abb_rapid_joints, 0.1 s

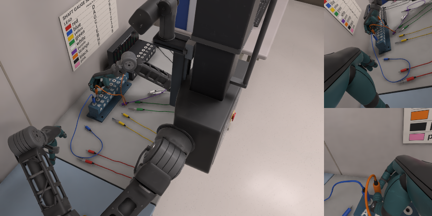R joints 14 17 -15 115 38 -71 41, 539 -77 129, 0 66 -75, 100 0 1, 2, tips 18 34 107, 19 57 108, 6 45 63, -11 43 56. L joints 26 60 -9 117 95 -89 -33, 444 287 226, 0 0 -100, -34 94 0, 96, tips 15 12 123, 21 -106 124, 4 -106 125, -13 -107 122. Torso joints 380. Base. Camera -126 666 1148, 26 -60 -76, -90 -43 3
T_ROB_R: MoveAbsJ [14.5,17.0,-15.2,115.0,37.5,-71.3,40.6], vmax, fine, tool0;
T_ROB_R: g_MoveTo 2.1;
T_ROB_R: Set_thumb [17.6,33.8,106.8];
T_ROB_R: Set_index [18.6,57.0,108.4];
T_ROB_R: Set_middle [6.2,44.8,62.7];
T_ROB_R: Set_ring [-10.7,42.9,55.7];
T_ROB_L: MoveAbsJ [26.4,60.0,-8.9,116.5,94.6,-88.7,-32.9], vmax, fine, tool0;
T_ROB_L: g_MoveTo 96.0;
T_ROB_L: Set_thumb [15.0,12.0,123.1];
T_ROB_L: Set_index [21.1,-105.7,124.2];
T_ROB_L: Set_middle [4.0,-106.2,125.3];
T_ROB_L: Set_ring [-12.5,-106.9,121.5];
Set_torso [380.4];
Set_base [0.0,0.0,0.0];

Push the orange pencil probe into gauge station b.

T_ROB_R: MoveAbsJ [14.2,17.0,-15.3,114.9,37.5,-71.0,40.4], vmax, fine, tool0;
T_ROB_R: g_MoveTo 0.0;
T_ROB_R: Set_thumb [18.8,42.2,102.7];
T_ROB_R: Set_index [20.3,49.5,104.2];
T_ROB_R: Set_middle [6.2,44.9,62.6];
T_ROB_R: Set_ring [-10.7,42.5,55.1];
T_ROB_L: MoveAbsJ [26.3,60.0,-8.8,116.6,94.7,-88.7,-32.9], vmax, fine, tool0;
Set_base [-0.1,0.0,0.0];
